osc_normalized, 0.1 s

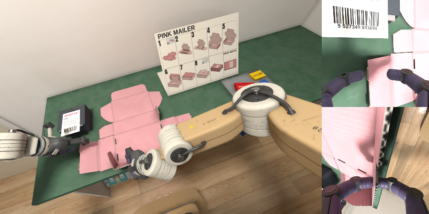R 357 67 36, 36 48 -80, -91 -2 -42, 0, tips 0 -9 130, 0 4 130. L 490 243 45, 22 -32 -92, -2 -95 32, 36, tips 0 27 131, 0 -26 131. Base. Camera 179 -48 610, 55 -12 -83, -31 -95 -7

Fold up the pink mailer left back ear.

[0.000, 0.000, 0.000, 0.000, 0.000, 0.000, 1.00, 0.000, 0.000, 0.000, 0.000, 0.000, 0.000, 0.067, -0.104, 0.019, 0.004, 0.013, 0.000, 0.43, 0.000, 0.000, 0.000, 0.000, 0.000, 0.000, 0.000, 0.000, 0.000]
